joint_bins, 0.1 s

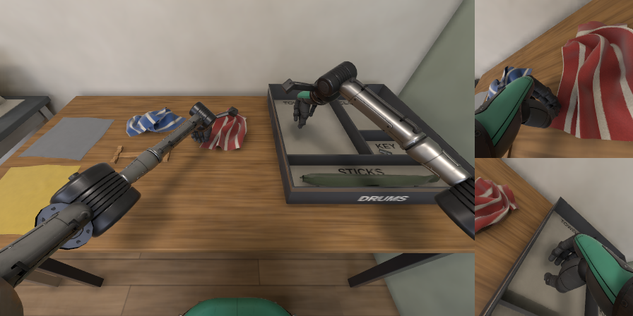R joints 61 36 -50 82 40 -71 33, 643 -209 142, 0 -1 -100, 100 0 0, 23, tips 15 27 124, 21 66 126, 4 65 125, -12 67 121, -27 68 110. L joints 60 7 -50 45 10 -63 58, 691 125 14, 2 0 -100, -93 -37 -2, 0, tips 15 -47 121, 21 -51 124, 4 -51 124, -13 -49 122, -27 -51 109. Torso joints 282. Base. Head 0 43. Camera 120 0 535, 67 0 -74, 0 -100 0

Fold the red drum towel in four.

128 128 128 128 128 128 128 62 128 128 128 128 128 128 128 128 128 128 128 128 128 128 128 128 128 128 129 128 127 128 0 127 134 131 128 126 130 128 128 129 128 129 128 128 128 128 128 128 128 128 128 128
